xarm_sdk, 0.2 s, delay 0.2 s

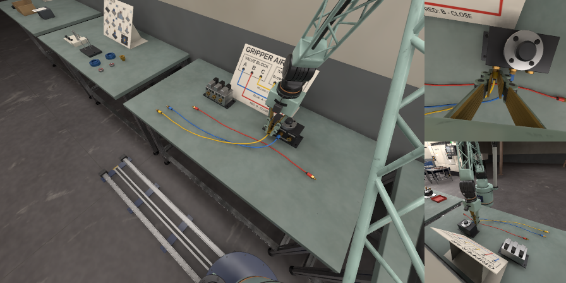R 639 382 64, 0 0 -100, 0 -100 0, 14. Base. Camera 35 257 730, 44 37 -82, 65 -76 0
arm.set_servo_cartesian([638.6, 382.2, 64.1, -179.7, -0.3, 0.2])
arm.set_gripper_position(66)
base.move(0.0, 0.0, 0.0)

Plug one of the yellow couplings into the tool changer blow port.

arm.set_servo_cartesian([638.1, 382.8, 64.2, -179.6, -0.2, 0.2])
arm.set_gripper_position(164)
